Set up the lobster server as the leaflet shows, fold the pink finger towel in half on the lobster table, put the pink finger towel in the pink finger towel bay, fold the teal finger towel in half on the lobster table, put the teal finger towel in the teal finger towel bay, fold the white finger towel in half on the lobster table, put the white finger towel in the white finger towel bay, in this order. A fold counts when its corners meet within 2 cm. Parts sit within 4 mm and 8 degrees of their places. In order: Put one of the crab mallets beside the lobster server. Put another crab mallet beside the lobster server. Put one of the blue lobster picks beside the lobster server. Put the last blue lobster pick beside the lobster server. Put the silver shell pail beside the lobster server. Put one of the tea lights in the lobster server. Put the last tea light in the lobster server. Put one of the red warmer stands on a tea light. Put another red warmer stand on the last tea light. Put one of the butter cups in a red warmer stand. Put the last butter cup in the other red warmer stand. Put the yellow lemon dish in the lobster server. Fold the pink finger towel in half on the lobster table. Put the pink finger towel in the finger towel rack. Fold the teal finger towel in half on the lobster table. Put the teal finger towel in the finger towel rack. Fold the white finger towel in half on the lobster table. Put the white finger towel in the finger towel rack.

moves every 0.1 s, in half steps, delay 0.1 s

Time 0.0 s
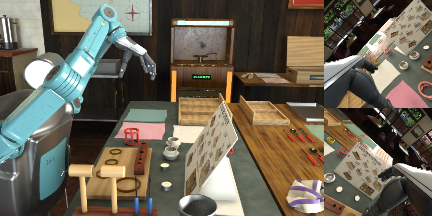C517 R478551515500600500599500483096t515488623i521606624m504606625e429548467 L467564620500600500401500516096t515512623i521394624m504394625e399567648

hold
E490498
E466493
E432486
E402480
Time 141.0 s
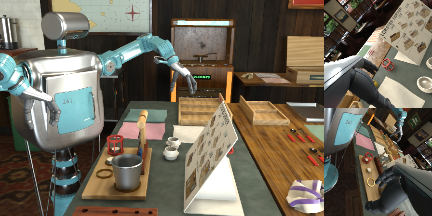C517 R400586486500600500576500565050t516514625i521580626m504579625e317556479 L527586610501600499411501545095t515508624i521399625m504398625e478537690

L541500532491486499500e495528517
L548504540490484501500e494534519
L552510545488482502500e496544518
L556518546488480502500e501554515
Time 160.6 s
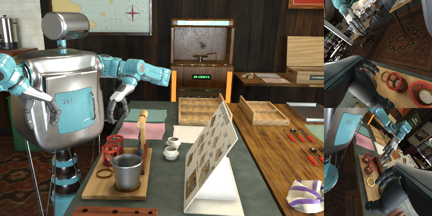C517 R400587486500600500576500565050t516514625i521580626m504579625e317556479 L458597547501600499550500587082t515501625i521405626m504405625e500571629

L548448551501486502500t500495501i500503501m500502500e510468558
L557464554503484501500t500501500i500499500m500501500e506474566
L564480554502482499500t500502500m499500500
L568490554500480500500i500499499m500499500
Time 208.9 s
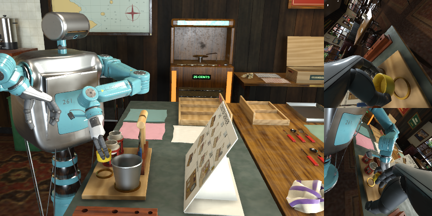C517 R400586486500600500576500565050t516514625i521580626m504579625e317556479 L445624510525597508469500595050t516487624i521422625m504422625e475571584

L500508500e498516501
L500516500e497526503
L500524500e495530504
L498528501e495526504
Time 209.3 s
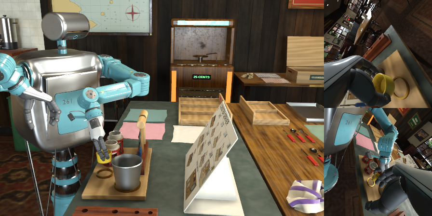C517 R400586486500600500576500565050t516514625i521580626m504579625e317556479 L445626510524597508469500595050t515487624i521422625m504422625e474576585

L499530503499500498500
L500528500
L500528500e495524504
L500526500e496530506
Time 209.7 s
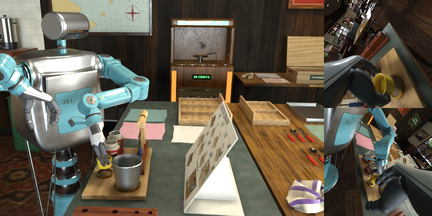C517 R400586486500600500576500565050t516514625i521580626m504579625e317556479 L445632510525596508468501595050t515487624i521422625m504422625e473580585

L500520500e496528506
L500512500e497518503
hold
L500500500
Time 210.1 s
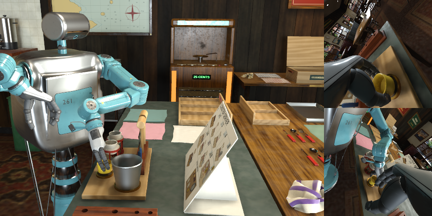C517 R400587486500600500576500565050t516514625i521580626m504579625e317556479 L445636510525596508468500595050t515487624i521422625m504422625e473584586

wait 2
L500500500
L499502498499500503500
L499504498
L499504498
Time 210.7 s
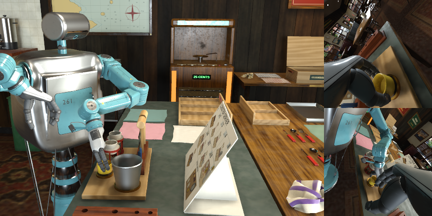C517 R400586486500600500576500565050t516514625i521580626m504579625e317556479 L445637510524597507468501595050t515487624i521422625m504422625e473585586

L499502498498500501500
hold
L500502500
L500506500
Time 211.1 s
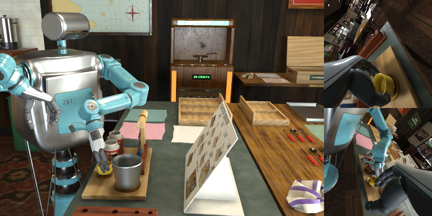C517 R400586486500600500576500565050t516514625i521580626m504579625e317556479 L445637509524597507468501595050t515487624i521422625m504422625e473585587

L500506500
L500506500
L500504500
L498504501
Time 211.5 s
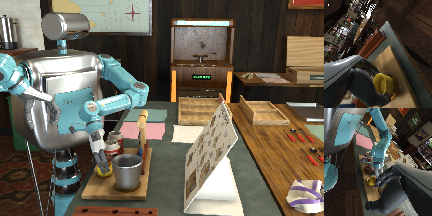C517 R400586486500600500576500565050t516514625i521580626m504579625e317556479 L445638509524597507468501595050t515487624i521422625m504422625e472586587

L498504501
L500506500
hold
L500504500
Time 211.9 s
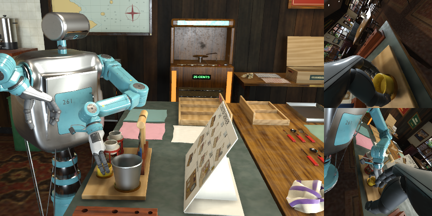C517 R400586486500600500576500565050t516514625i521580626m504579625e317556479 L445639509524597507468501595050t515487624i521422625m504422625e472586587

L500504500
hold
L500504500
hold
L500500500
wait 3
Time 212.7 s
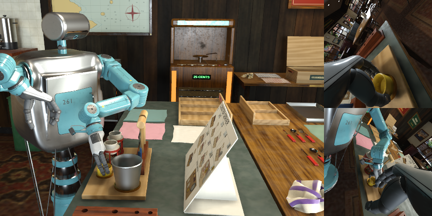C517 R400586486500600500576500565050t516514625i521580626m504579625e317556479 L445640509524597507468501595050t515487624i521422625m504422625e472587587

Lt502487499
hold
Lt502489499i500507499m500505499
Lt500495500i500503500m500502500
Lt499500500i500499500m500499500
Lt500501500
Lt500501500i500498500m500498500
Lt500502500i500498500m500498500
Lt500504500i500496500m500496500
Lt500506500i500493500m500493500
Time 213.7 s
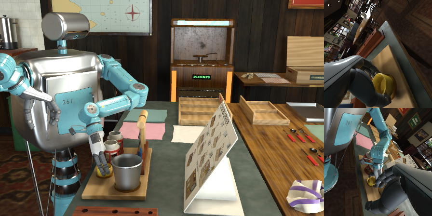C517 R400586486500600500576500565050t516514625i521580626m504579625e317556479 L445640509524597507468501595057t515490624i521419625m504418626e472587587

Lt500504500
hold
hold
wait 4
L500496500
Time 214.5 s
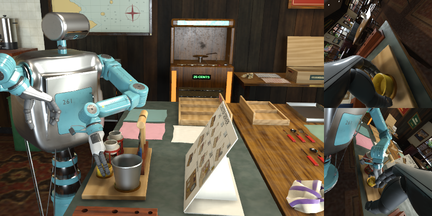C517 R400586486500600500576500565050t516514625i521580626m504579625e317556479 L445640509524597507468501595066t515494624i521413625m504412626e472587587

L500492500
L500486500
L500482500
L500476500
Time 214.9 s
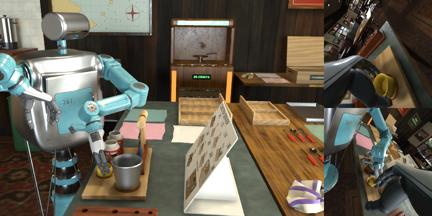C517 R400586486500600500576500565050t516514625i521580626m504579625e317556479 L445637509524597507468501595066t515494624i521413625m504412626e473586587

L500472500
L500468500
L500468500
L500464500
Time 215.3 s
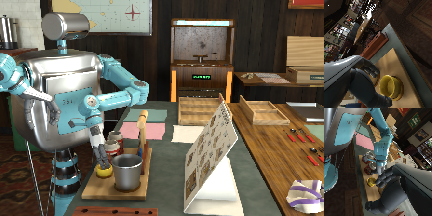C517 R400586486500600500576500565050t516514625i521580626m504579625e317556479 L445631509524597506468502595066t515494624i521413625m504412626e473583586

L500460500
L500446500
L502432499e507450491
L503422503e513428493
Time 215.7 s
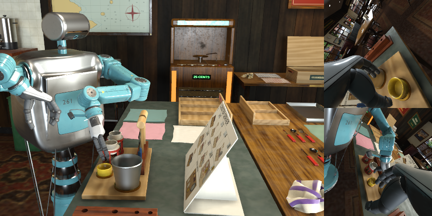C517 R400587486500600500576500565050t516514625i521580626m504579625e317556479 L445619509524597506468502595066t515494624i521413625m504412626e475576585

L507416513501500502500e517414500
L513416525e524424515
L523422534501500504500e531444527
L530428542
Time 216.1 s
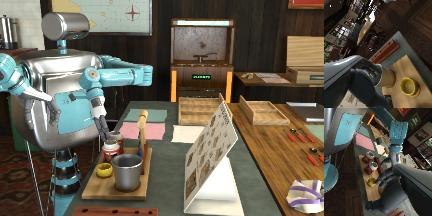C517 R400587486500600500576500565050t516514625i521580626m504579625e317556479 L448602514523597506469501595066t515494624i521413625m504412626e480561588

L534432549499500504500
L541442556500498506500
L549456561500498506500
L558470562500498506500
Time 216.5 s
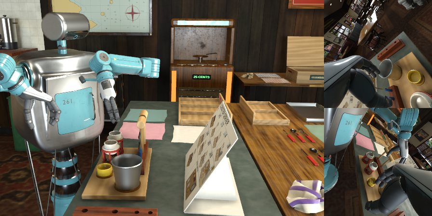C517 R400586486500600500576500565050t516514625i521580626m504579625e317556479 L456590526519598506468501595066t515494624i521413625m504412626e489557599

L562480563500498506500
L564488562500498506500e540502583
L564492562498498507500e536506589
L567494563498496507500e530510591
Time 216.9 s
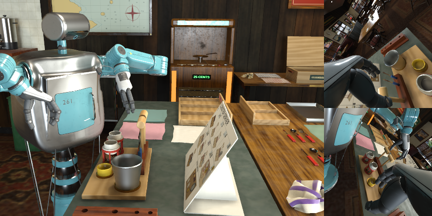C517 R400587486500600500576500565050t516514625i521580626m504579625e317557479 L470586539514599505467500594066t515494624i521413625m504412626e497557617

L567494563498496507500
L566496561
L567500559499498504500e510524583
L567504559498496507500e504522583
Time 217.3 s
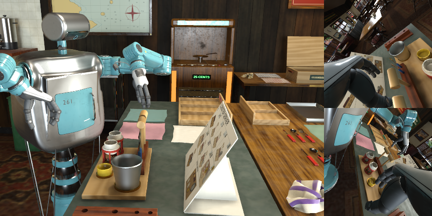C517 R400586486500600500576500565050t516514625i521580626m504579625e317557479 L484586552510599504465500594066t515494624i521413625m504412626e501561636

L568508561498494507500
L566510561499494504500
L566512560499496504500
L566512560498496505500
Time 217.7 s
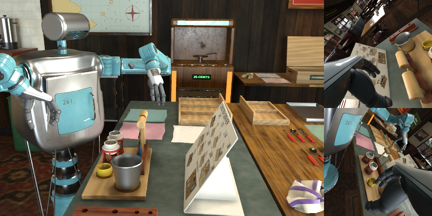C517 R400586486500600500576500565050t516514625i521580626m504579625e317557479 L498588565505600502462500592066t515494624i521413625m504412626e500564653

L568512561498494505500
L562512556
L556510550499496503500
L546508541499496503500
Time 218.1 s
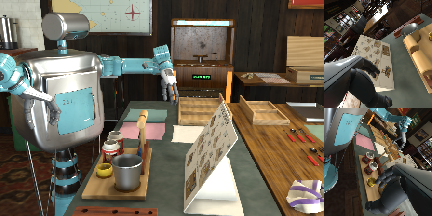C517 R400586486500600500576500565050t516514625i521580626m504579625e317557479 L511590577502600501459500591066t515494624i521413625m504412626e496566667

L537506533499496504500
L530504525
L523504517
L514504510
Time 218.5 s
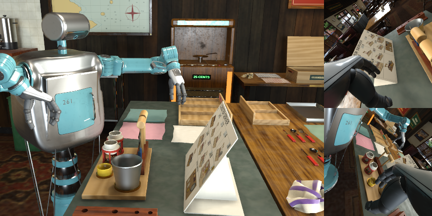C517 R400586486500600500576500565050t516514625i521580626m504579625e317557479 L518591583500600501457500590066t515494624i521413625m504412626e495566672

hold
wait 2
Rt499499500i500502500m500501500
Rt499492501i500509501m500506501
Rt499483501i500515501m500515502
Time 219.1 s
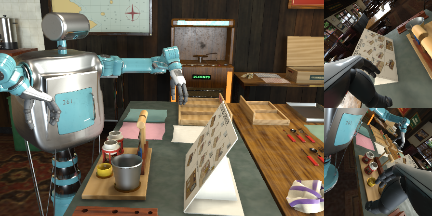C517 R400586486500600500576500565054t515512625i521583626m504581625e317557479 L519591583500600501457500590066t515494624i521413625m504412626e494566672

Rt500478499i500521499m500522501
Rt501482497i500514498m500520499
Ri500510497
hold
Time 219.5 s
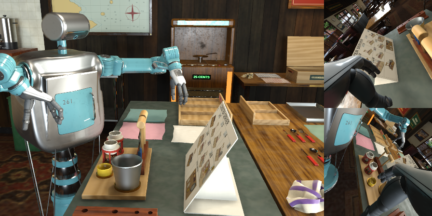C517 R400586486500600500576500565096t515489623i521601626m504604626e317557479 L519591583500600501457500590066t515494624i521413625m504412626e494566672

hold
Rm500501500
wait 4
B496503505
B487510518
